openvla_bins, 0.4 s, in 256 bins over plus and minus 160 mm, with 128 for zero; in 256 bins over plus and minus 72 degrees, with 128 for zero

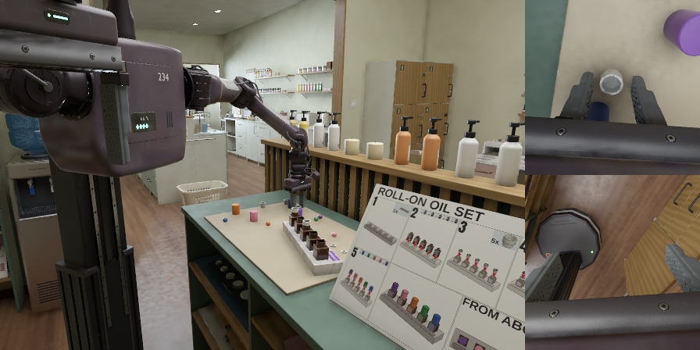R -165 -10 273, 1 97 23, -43 21 -88, 110. L 145 128 1395, 1 97 23, -75 16 -64, 40. Base. Camera 478, -1 -97 -23

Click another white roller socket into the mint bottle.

128 128 128 128 128 128 255 128 128 128 128 128 128 29 128 128 128
